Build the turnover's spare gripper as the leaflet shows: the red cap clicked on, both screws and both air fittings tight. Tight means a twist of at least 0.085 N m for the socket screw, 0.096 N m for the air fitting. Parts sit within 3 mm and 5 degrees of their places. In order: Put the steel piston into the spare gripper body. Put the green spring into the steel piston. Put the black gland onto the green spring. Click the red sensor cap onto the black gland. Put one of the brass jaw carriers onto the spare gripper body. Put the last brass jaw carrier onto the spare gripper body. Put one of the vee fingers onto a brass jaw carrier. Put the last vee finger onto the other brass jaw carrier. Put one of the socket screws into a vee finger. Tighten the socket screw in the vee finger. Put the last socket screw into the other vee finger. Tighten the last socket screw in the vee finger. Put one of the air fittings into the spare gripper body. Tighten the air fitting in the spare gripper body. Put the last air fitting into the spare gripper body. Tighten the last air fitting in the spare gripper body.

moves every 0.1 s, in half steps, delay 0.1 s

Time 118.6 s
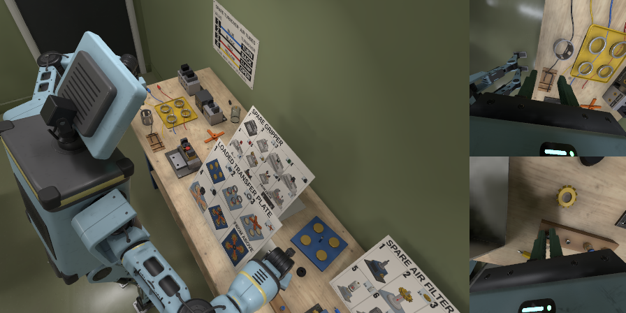C552 R546785330500600500587500451008e487710285 L401753516500600500586500551041e324705520

R499420502
R500404500e492502494
R500388500e497500498
R495382504e505496504
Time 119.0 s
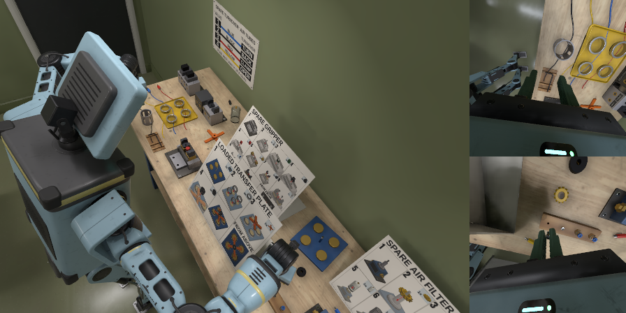C552 R546767330500600500587500451008e485710284 L401753516500600500586500551041e324706520

R478390526500494500500e510492507
R457416550499488502500e511492511
R435450574499482502500e513494513
R423482590499478502500
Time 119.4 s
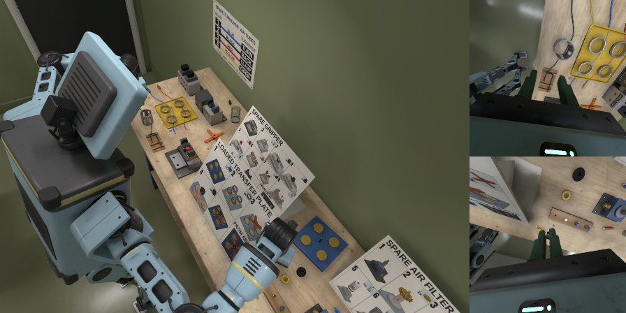C552 R537744340501600500591499458008e487709285 L401753516500600500586500551041e324706520

R417500595499476502500
R416502596502476501500
R416502596502476501500
R414502598502476501500
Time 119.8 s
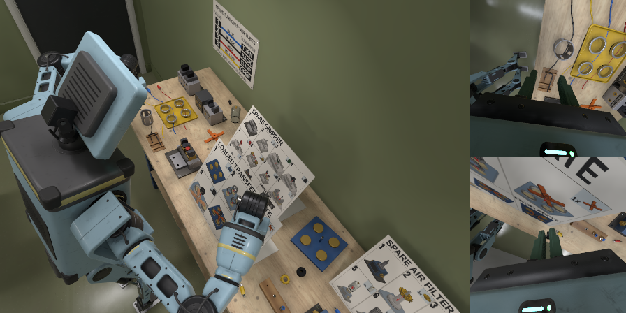C552 R519744361501600500597499475008e492706291 L401753516500600500586500551041e324706520

R417502598502476501500e546474558
R417502598500476503500e549468571
R417500598500478503500e551468582
R417502601502476501500e549464601
